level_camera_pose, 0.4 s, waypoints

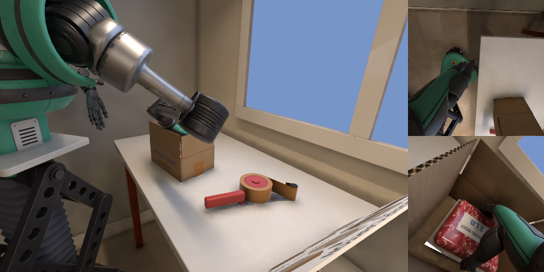R -106 368 825, -4 100 -3, 76 5 64, 96, tips 15 -14 121, 21 115 118, 4 114 122, -12 114 118, -28 108 100. L -468 243 1009, 88 35 -32, 38 -93 2, 29, tips 55 -104 74, 26 -143 97, 4 -153 102, -17 -142 101, -40 -123 85. Base. Camera 435, 0 34 94, 100 -1 0
R474592456496600497576505564096t500500500i500500500m500500500r500500500l500500500 L383561502588535468538407502029t500500500i500500500m500500500r500500500l500500500 B500500500

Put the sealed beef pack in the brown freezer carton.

R474596456497600497576504564096t496526503i500484505m501484501r501491503 L383561502588535468537407501029m500500501r499497496l500501501
